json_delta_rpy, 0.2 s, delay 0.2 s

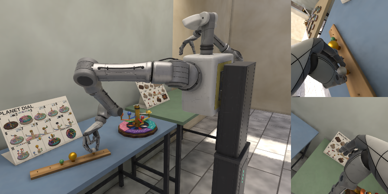R 409 -526 521, 0 0 -100, 100 0 0, 104, tips 9 -10 133, 25 112 135, 7 113 135, -11 113 131. L 514 382 51, -35 15 -93, -35 -94 -2, 18, tips 16 -32 135, 27 -66 136, 7 -66 135, -11 -44 65. Base. Camera -329 1010 611, 58 -77 -26, -80 -60 -1

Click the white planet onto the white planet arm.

{"left": {"position": {"x": -0.4, "y": -40.8, "z": 25.8}, "rotation": {"roll": -0.1, "pitch": -0.1, "yaw": -3.7}, "grip": 0.03, "ring": {"ring_x": 0.0, "ring_y": -0.8, "ring_z": -2.5}}}
